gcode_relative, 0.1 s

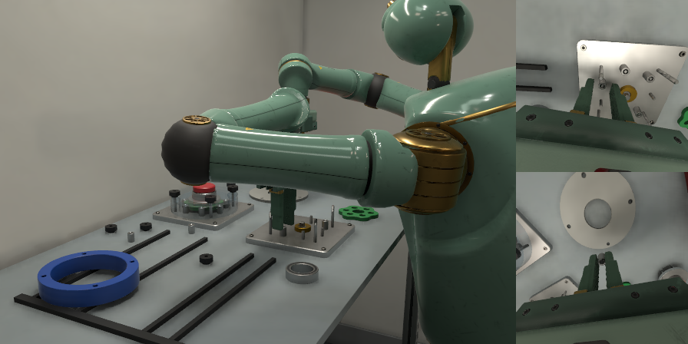R 508 -170 918, 0 0 -100, -34 -94 0, 12. L 412 95 862, 0 0 -100, -17 -99 0, 27. Base. Camera 5 981 1195, 45 -86 -24, -89 -46 0

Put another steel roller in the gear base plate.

T1 G91 G1 X-4.0 Y4.5 Z-0.2 A0.2 B-0.4 C-0.5 S0.0
T2 G91 G1 X1.4 Y1.5 Z13.4
